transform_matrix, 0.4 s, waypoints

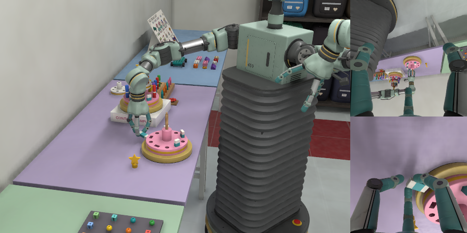R 605 -191 46, 0 0 -100, -33 94 0, 23, tips 0 -19 146, 18 9 146, -18 9 146. L 324 380 341, 17 -39 -91, 61 76 -22, 142, tips 0 82 147, 71 -41 147, -71 -41 147. Base. Camera 1384 1116 831, -54 -73 -43, -80 59 1
right matrix: -0.943 -0.334 0.000 0.605 -0.334 0.943 -0.001 -0.191 0.000 -0.001 -1.000 0.046; gripper: 0.023; thumb: 0.000 -0.019 0.146; index: 0.018 0.009 0.146; middle: -0.018 0.009 0.146
left matrix: -0.771 0.614 0.166 0.324 0.520 0.759 -0.391 0.380 -0.366 -0.215 -0.905 0.341; gripper: 0.142; thumb: 0.000 0.082 0.147; index: 0.071 -0.041 0.147; middle: -0.071 -0.041 0.147
base: 0.000 0.000 0.000

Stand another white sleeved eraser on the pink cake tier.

right matrix: -0.942 -0.335 0.001 0.602 -0.335 0.942 0.000 -0.180 0.000 0.000 -1.000 0.058; gripper: 0.020; thumb: 0.000 -0.020 0.146; index: 0.015 0.009 0.146; middle: -0.015 0.008 0.146
left matrix: -0.772 0.614 0.166 0.324 0.520 0.759 -0.391 0.380 -0.367 -0.216 -0.905 0.341
